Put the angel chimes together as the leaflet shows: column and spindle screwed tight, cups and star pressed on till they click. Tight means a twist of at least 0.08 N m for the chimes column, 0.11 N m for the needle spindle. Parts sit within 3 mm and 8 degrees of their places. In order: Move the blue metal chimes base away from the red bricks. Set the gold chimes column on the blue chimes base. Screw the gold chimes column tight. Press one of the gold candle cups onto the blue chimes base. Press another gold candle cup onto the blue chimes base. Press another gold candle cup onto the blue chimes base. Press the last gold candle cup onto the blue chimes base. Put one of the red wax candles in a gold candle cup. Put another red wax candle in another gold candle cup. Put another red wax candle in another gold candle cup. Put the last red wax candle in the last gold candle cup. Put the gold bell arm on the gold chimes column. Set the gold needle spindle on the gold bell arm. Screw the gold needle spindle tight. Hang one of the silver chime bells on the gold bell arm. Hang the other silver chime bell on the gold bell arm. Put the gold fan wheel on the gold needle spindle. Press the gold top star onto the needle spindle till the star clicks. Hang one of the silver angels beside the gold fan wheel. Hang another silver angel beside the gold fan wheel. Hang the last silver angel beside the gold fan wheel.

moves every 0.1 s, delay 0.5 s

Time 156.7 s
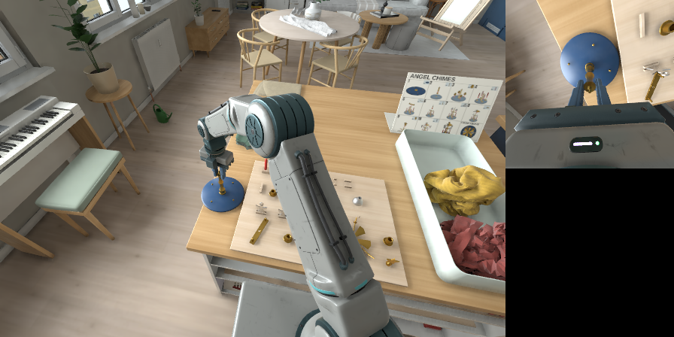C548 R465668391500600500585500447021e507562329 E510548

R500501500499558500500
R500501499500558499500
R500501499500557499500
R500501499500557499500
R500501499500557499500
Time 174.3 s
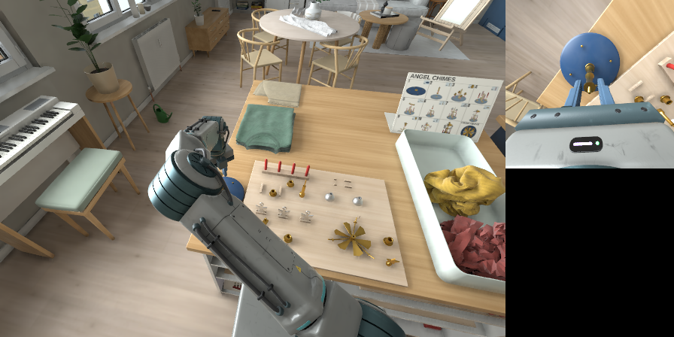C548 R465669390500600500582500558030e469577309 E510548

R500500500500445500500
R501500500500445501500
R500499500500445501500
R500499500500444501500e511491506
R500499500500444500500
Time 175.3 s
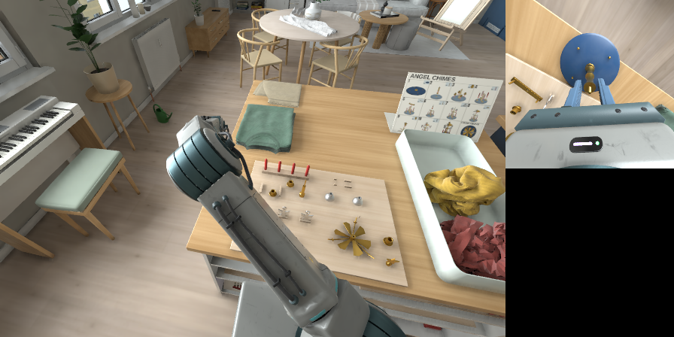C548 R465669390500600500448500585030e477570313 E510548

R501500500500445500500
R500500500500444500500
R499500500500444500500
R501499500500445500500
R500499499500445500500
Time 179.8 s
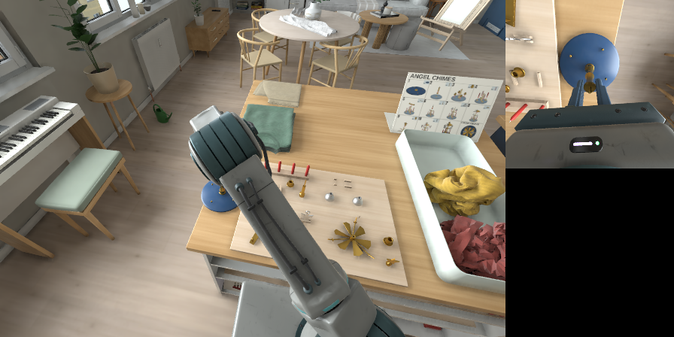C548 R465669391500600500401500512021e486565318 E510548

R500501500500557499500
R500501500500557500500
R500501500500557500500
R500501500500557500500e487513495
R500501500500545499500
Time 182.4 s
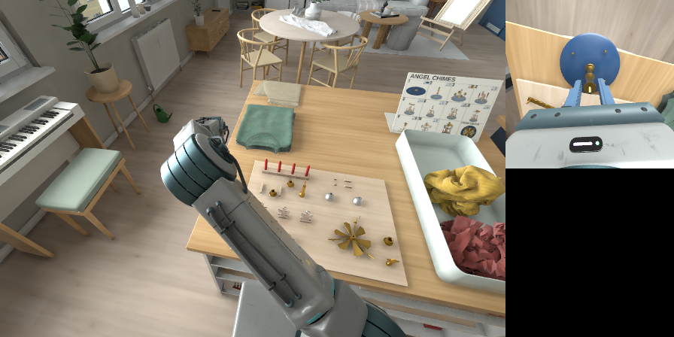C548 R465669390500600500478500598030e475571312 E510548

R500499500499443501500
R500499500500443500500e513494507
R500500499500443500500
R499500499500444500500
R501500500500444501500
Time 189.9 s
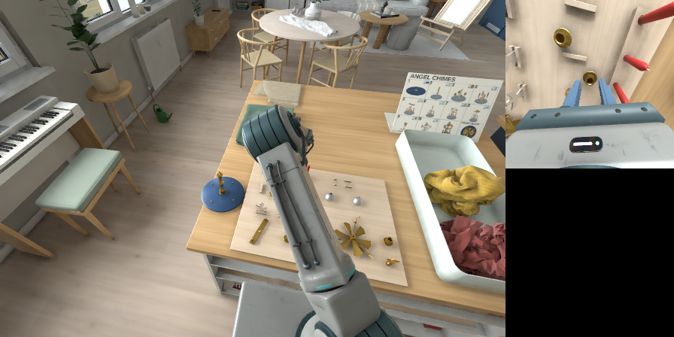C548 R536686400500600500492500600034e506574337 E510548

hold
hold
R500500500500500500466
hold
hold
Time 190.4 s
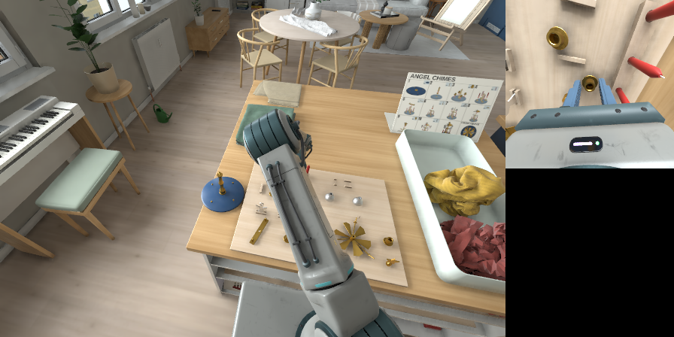C548 R536691400500600500492500600034e506577338 E510548

hold
hold
hold
R499494500500499500500
R496489501500498500500
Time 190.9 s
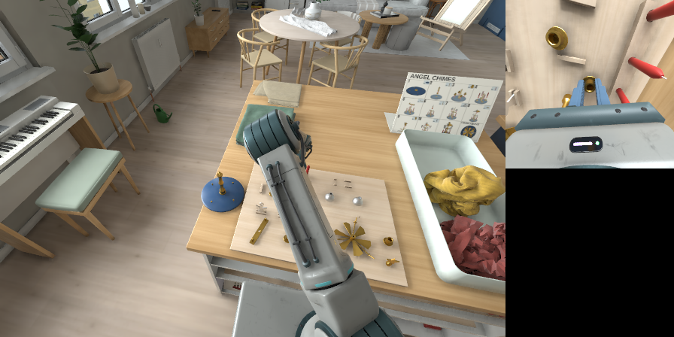C548 R536692400500600500492500600019e506578339 E510548

R486485501500495500500
R475486502500491500500
R463490503500486500500e482497490
R456494503499483500500
R452496503499482500500
R451496504500482500500
R452496504501482500500
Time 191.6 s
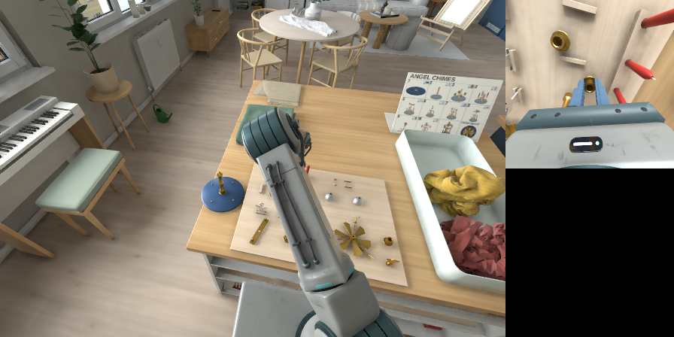C548 R534688400500600500489500599019e505575337 E510548

R451497504500481500500
R451497504500481501500
R452497504500482501500
R454497503500483500500e484510494
R458497503500484500500e485512496
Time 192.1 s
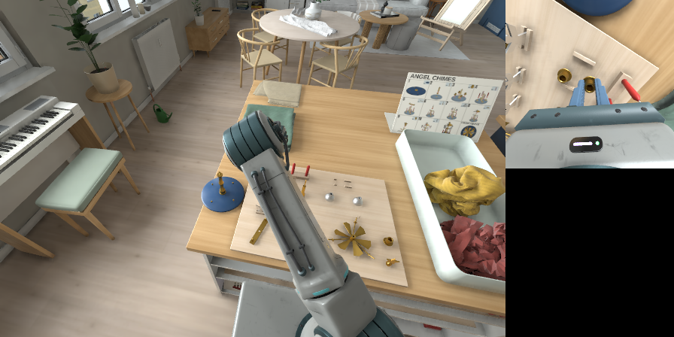C548 R512684402500600500461501592019e496575332 E510548

R467498503500487501500
R479499502500492501500
R490499501500496500500
R496499500
hold
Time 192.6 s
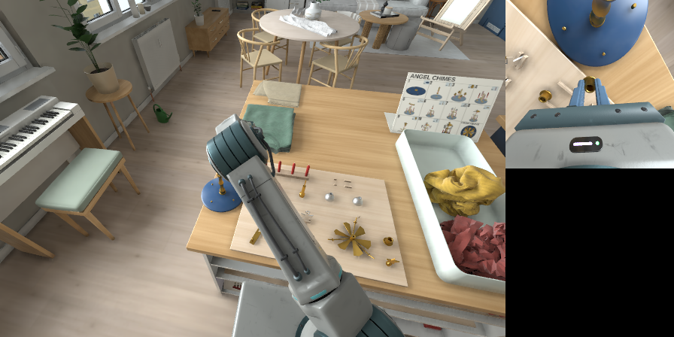C548 R486683404500600500433500574019e488578329 E510548

hold
hold
hold
hold
hold
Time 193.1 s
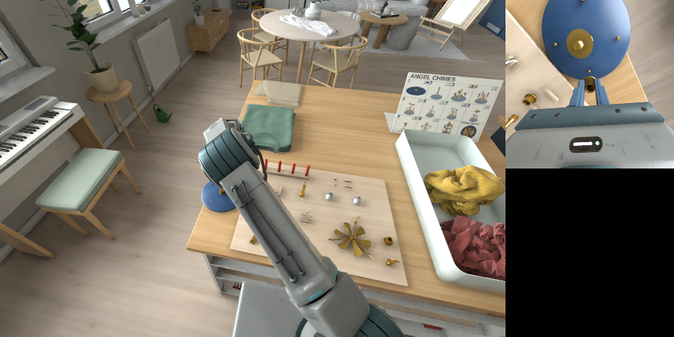C548 R476682405500600499423501564019e485581328 E510548

hold
R500500499
R498501497
R497501496
R497501496
R498502496501500500500
R498503496
R498503497
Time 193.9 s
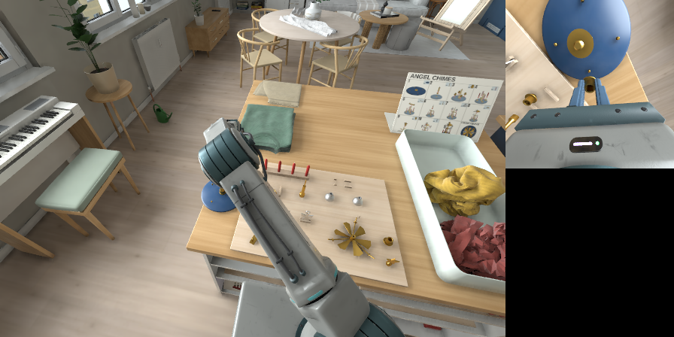C548 R476682404500600499424500565019e485581328 E510548

R499504499
R500505500
R500506500
R500505500
R500506500
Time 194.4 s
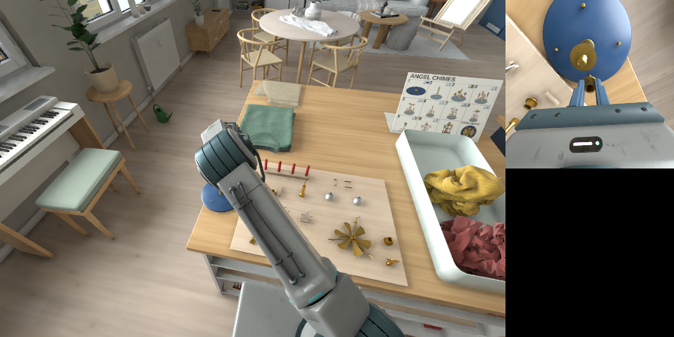C548 R475683402500600500424500565019e484580327 E510548

R501505500
R501506499
R500505499
R500506500
R500505500
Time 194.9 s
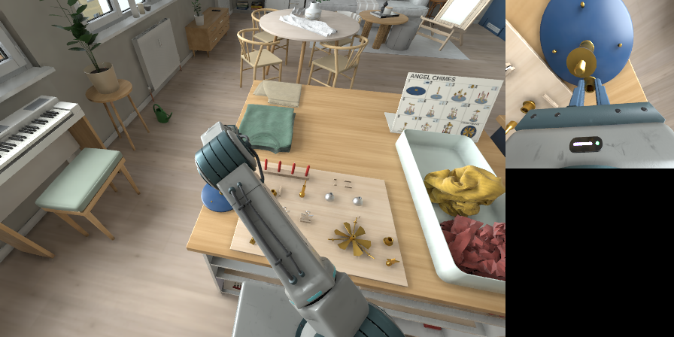C548 R474686402500600500424500565019e484582327 E510548

R500505500
R500505500
R500506500
R500506500
R500507500
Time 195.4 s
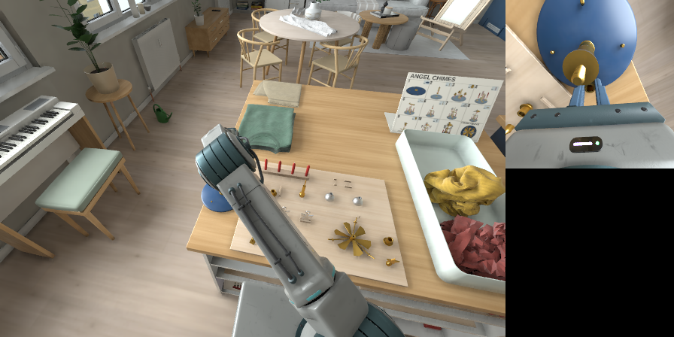C548 R475689402500600500424500565019e483583328 E510548

R500509500
R500512500
R500513500
hold
hold
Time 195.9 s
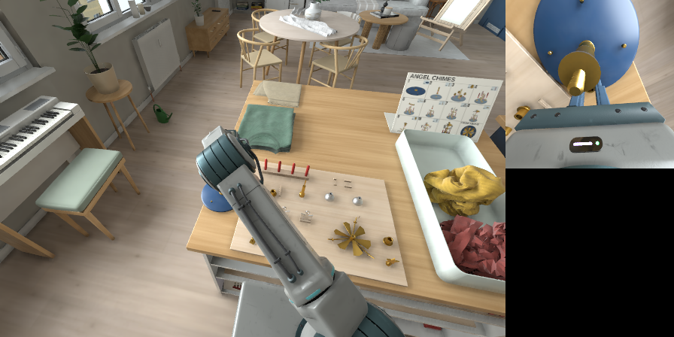C548 R474691403500600501424500564019e483585329 E510548

R500509500
R500504500
R500501500
R500499500
hold
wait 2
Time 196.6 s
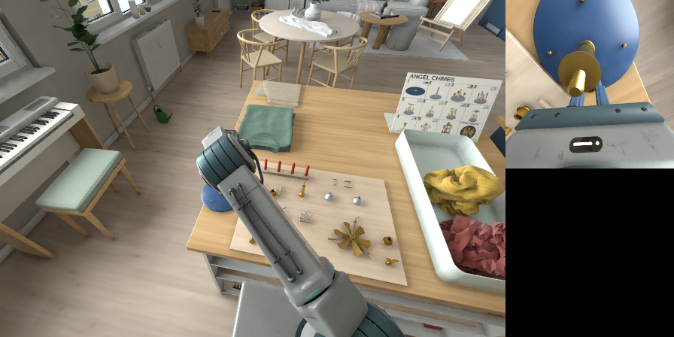C548 R474691403500600501424500564019e483585330 E510548

R500499500500500500516
hold
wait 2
R501497499
R501491499
R502482499
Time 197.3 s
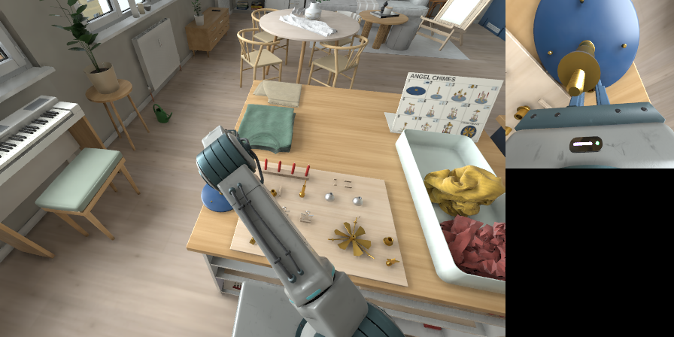C548 R474691402500600501424500564019e483584329 E510548

R504474499500499500500
R512475496500495500500
R524483491499491500500e509479495
R536494488499488500500
R544502485500485500500
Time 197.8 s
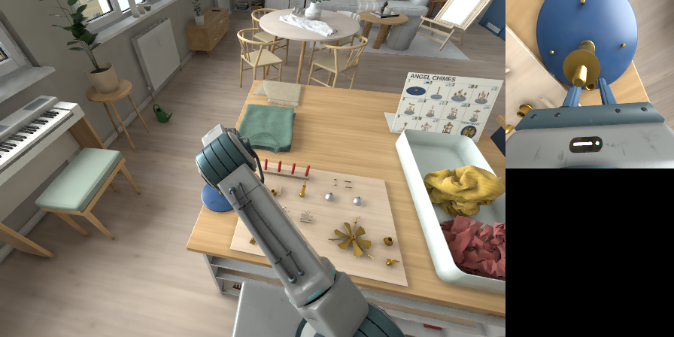C548 R475688402500600501424500564035e484583328 E510548

R548506483500483500500
R549508483500482500500
R548508484500483500500
R547507484500484500500
R539505486500486500500
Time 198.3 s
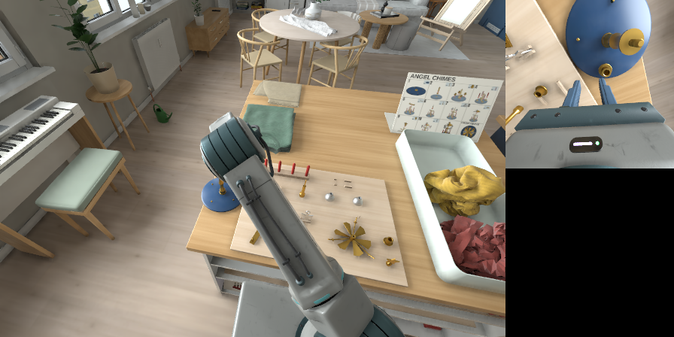C548 R486680398500600500415500553035e488573326 E510548

R528504490499490500500e515495503
R516503495499494500500
hold
hold
hold
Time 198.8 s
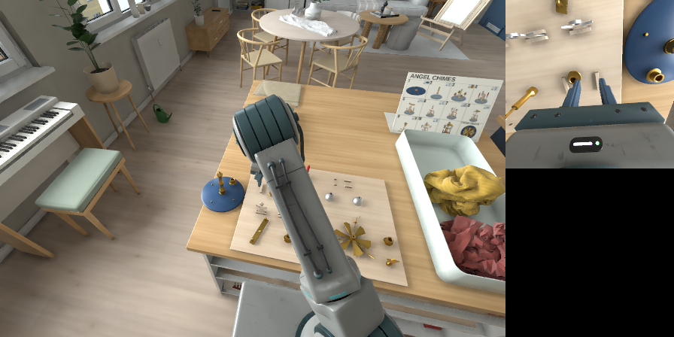C548 R511684390500600501403500525035e502563328 E510548

hold
hold
hold
hold
R501502500
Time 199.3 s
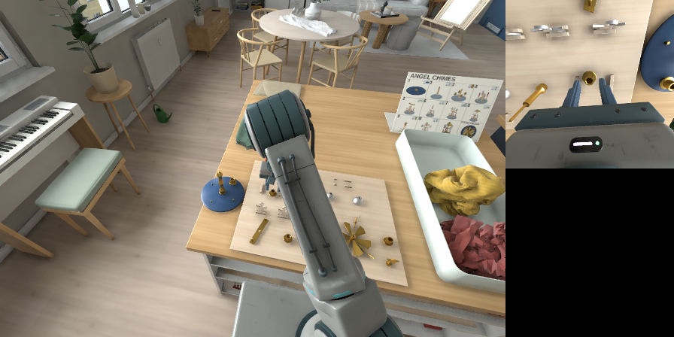C548 R517685388500600500402500518035e507562329 E510548

R501506500
R501512500
R500516500
R501513500
R501509500
R500504500501500500500
hold
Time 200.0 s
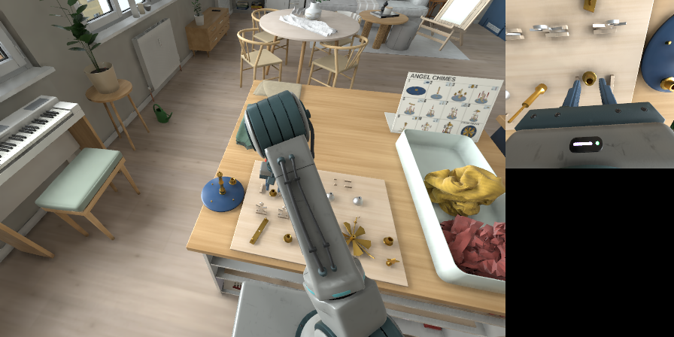C548 R517686388500600500402500518035e507562330 E510548

hold
hold
R500499500500500500465
hold
hold
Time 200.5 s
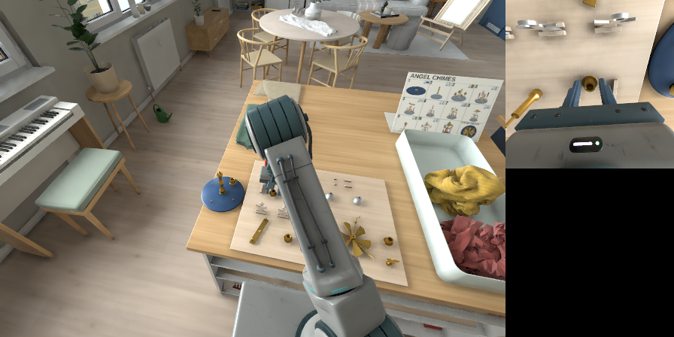C548 R517692388500600500402500518035e507566332 E510548

hold
hold
hold
R500494500
R499488500
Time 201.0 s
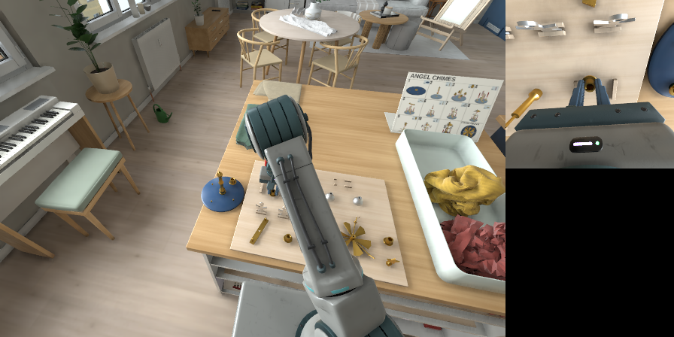C548 R517691388500600500402500518020e507565332 E510548

R492483502500496500500
R484483505500492500500
R475487511500488500500
R468492515500485500500
R465496519500483500500
R464497522500482500500
R464498524500482500500
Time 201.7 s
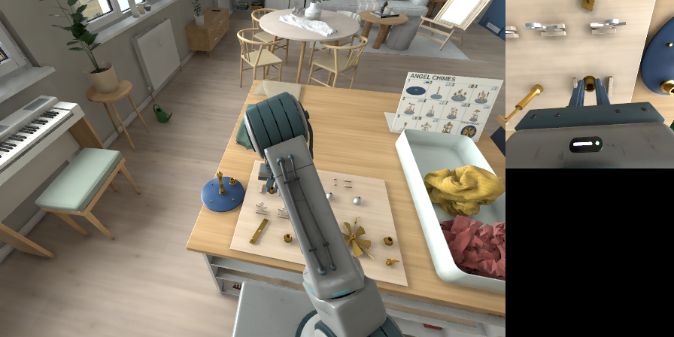C548 R515686389500600500401500514019e506563330 E510548

R465497527500483500500
R465497528500483500500
R466497528500482500500e491527511
R465498525501482501500e491527510
R464498521501482501500
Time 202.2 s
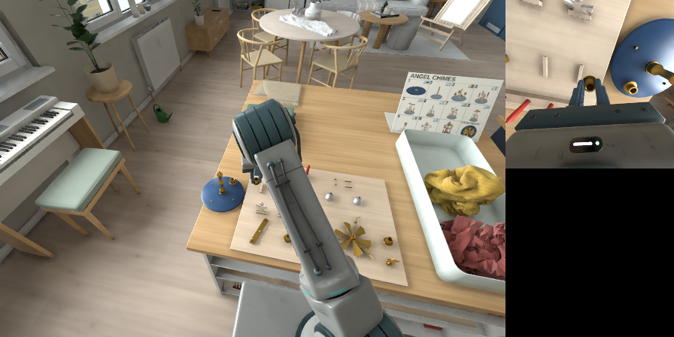C548 R498683398500600500401500486019e501566330 E510548

R462497513500483500500
R461496504500483500500
R459497492500483500500
R459498482500484501500
R463499477501486501500
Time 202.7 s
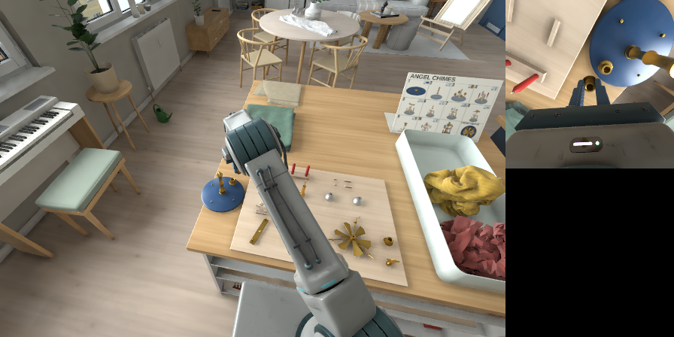C548 R479682411500600500411500455019e497580335 E510548

R468501476501488500500
R478503482500492500500
R488504489499495500500
R496503496
hold
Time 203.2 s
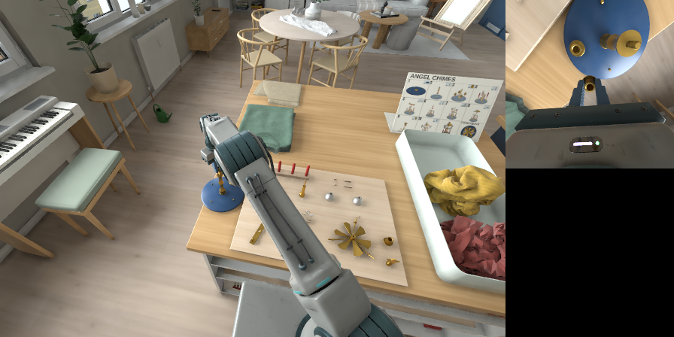C548 R459680409500600500428500431019e491587335 E510548

hold
hold
hold
hold
hold
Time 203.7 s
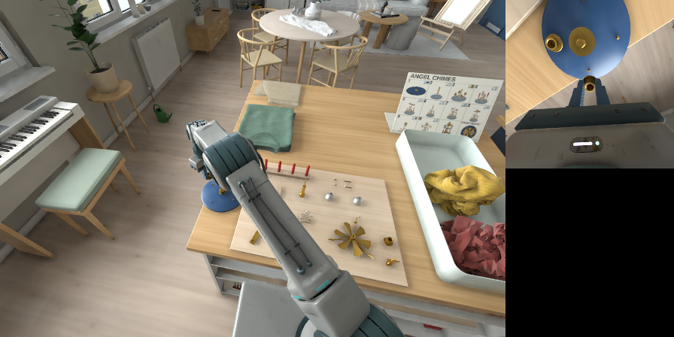C548 R450682402500600500436500423019e486586331 E510548

R501500499
R503501498
R504501497
R505501497
R504501497
R504502497
R503503498
R502505499
R501506500
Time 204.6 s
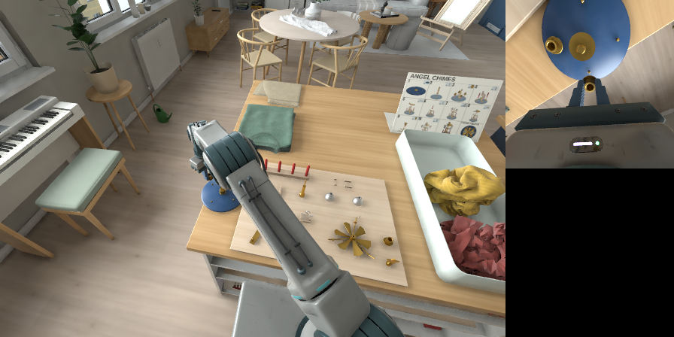C548 R451682401500600500436500423019e486585331 E510548

R500506500
R500505500
R500505500
R500505500
R500505500
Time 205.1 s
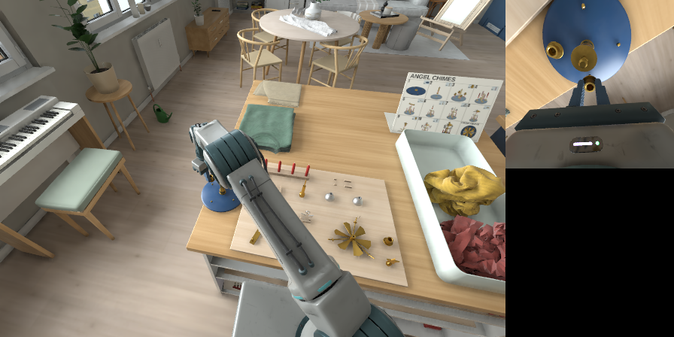C548 R453684400500600500436500423019e486583330 E510548

R501505500
R501506500
R500506500
R500506500
R500505500
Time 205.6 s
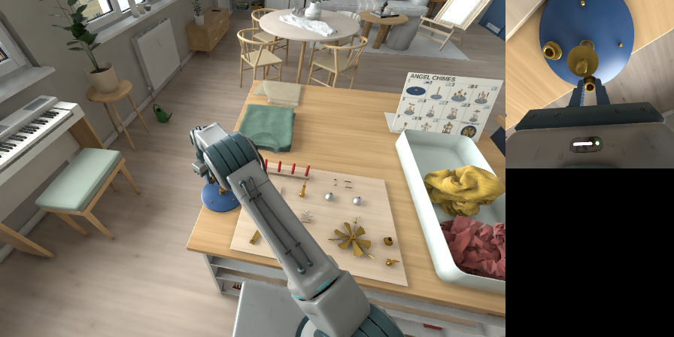C548 R453687400500600500436500423019e486585331 E510548

R500505500
R500505500
R501506500
R501509500500500500500
R501511500
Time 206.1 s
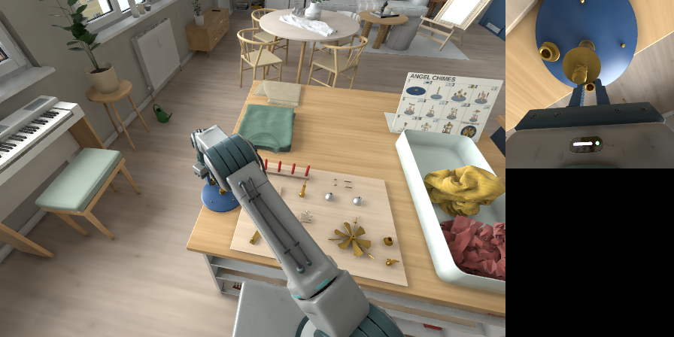C548 R453690400500600500436500423019e486587332 E510548

R501511500
hold
hold
R501508500
R501504500
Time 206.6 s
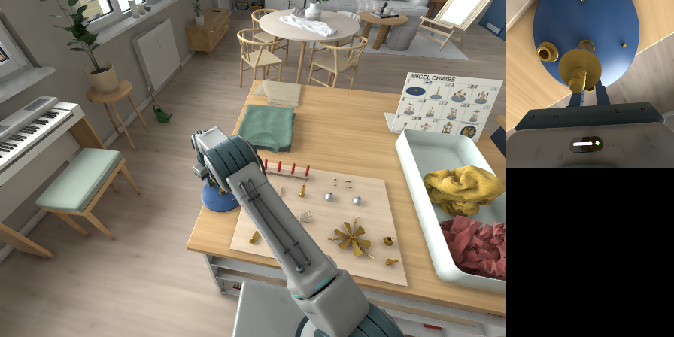C548 R453691401500600500435500424020e485588332 E510548

R501501499
R501499500
hold
hold
hold
R501499500500500500516
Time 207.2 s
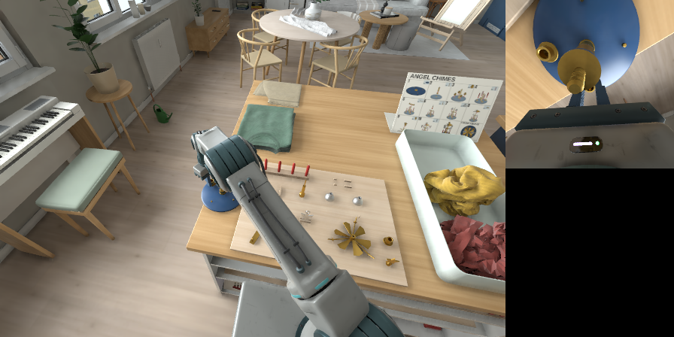C548 R453691401500600501436500424019e486588332 E510548

hold
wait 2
R499496499
R500490499e497495496
R500479500
R500467500
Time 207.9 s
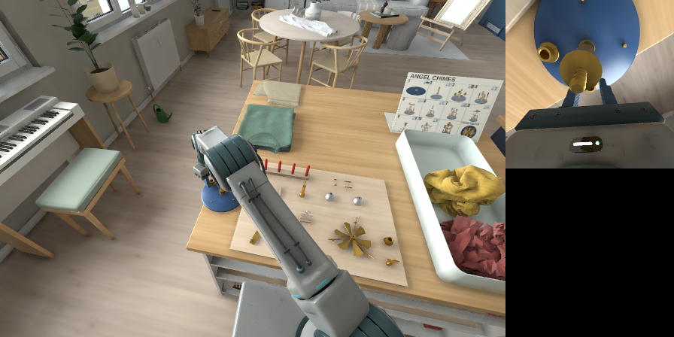C548 R453691401500600501435500424035e486588332 E510548

R500458500
R500454499
R500453499
R500452500
R506458498500499500503
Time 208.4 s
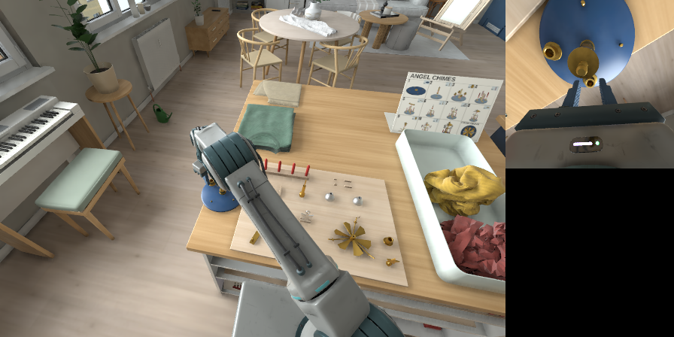C548 R453685401500600501436500424035e485585330 E510548

R514467495
R527482489499498500500
R540495484499496500496
R549505481500495500500e519470487
R553509479500495500500
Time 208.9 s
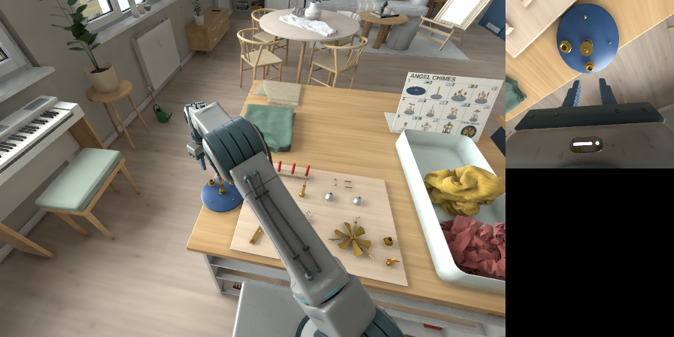C548 R453661400500600501436500424035e488573326 E510548

R553510478500495499500
R553510478500495499500
R553510479500495500500
R553511479499495500500
R554511479499496500500
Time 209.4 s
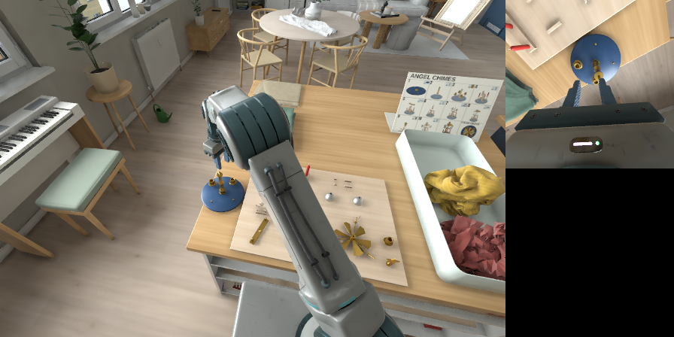C548 R471656393499600501440500420034e496558320 E510548

R553510479500496500500
R553510478500495500500e523489496
R553510478500495499500
R553510479500495499500
R554510480500495500500
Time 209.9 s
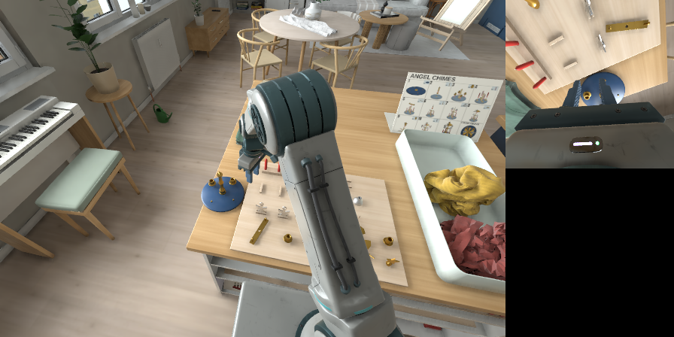C548 R499661382500600500448500415034e510547316 E510548

R555510481500495500500
R555511483500495500500
R554511484500495500500
R555511484500496500500
R554510483500496500500
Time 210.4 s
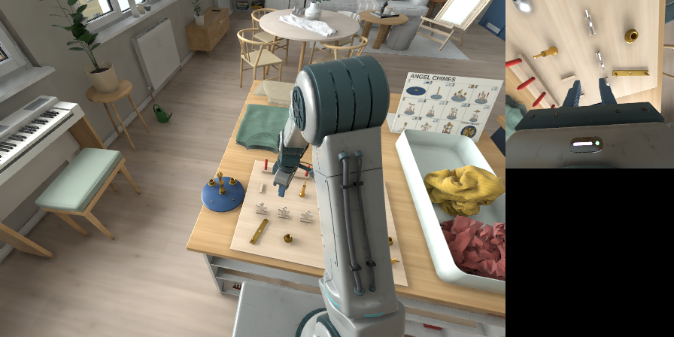C548 R527667371500600501455501410034e523541314 E510548

R554510482500495500500
R553510481499495500500e532504501
R554511480500495499500
R553510480500495499500
R553510478500496500500
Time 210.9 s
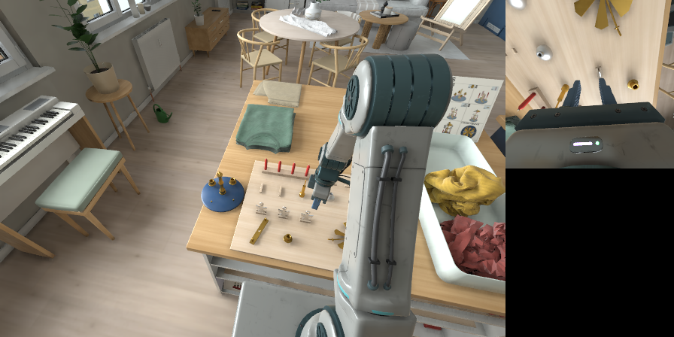C548 R555673362500600501463501407034e540540315 E510548

R553510478500496500500
R552511476500495500500
R549510475500495500500
R547510475500496500500
R540508479501496499500e527508490
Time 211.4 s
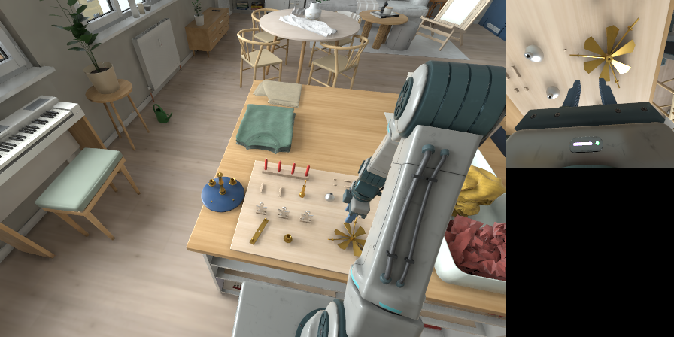C548 R583678352500600500472500404034e559543315 E510548

R529506485
R516503492500499500500
R506501496
hold
R500500500
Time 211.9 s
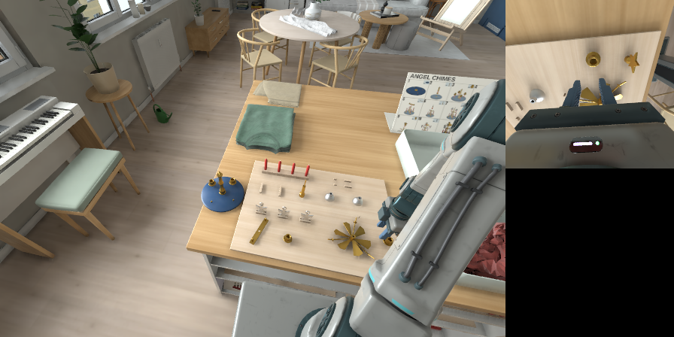C548 R609684339500600500480500402034e579547310 E510548

hold
hold
hold
hold
hold
